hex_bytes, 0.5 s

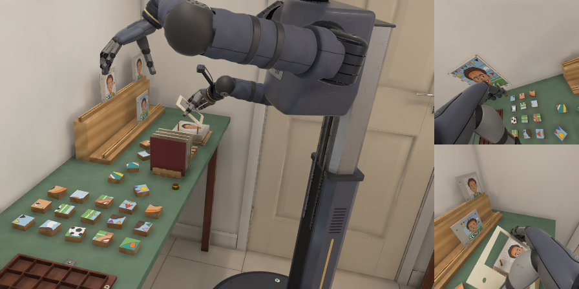R -72 546 1475, -67 74 3, 6 2 100, 96, tips 15 -21 119, 21 114 120, 4 112 122, -12 113 118, -28 106 101. L -205 287 1035, 0 100 0, 99 0 15, 96, tips 15 12 123, 21 -106 124, 4 -106 125, -13 -107 122, -28 -104 102. Base. Camera 1470, 3 42 91, 100 -8 0

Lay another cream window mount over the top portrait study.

74E9958CB77C3AF8B00007FC80C7FE8008008007FF80E7F37EF7F9803800800800800800800800800800000800800800800800800800800800800800800800800800800800800
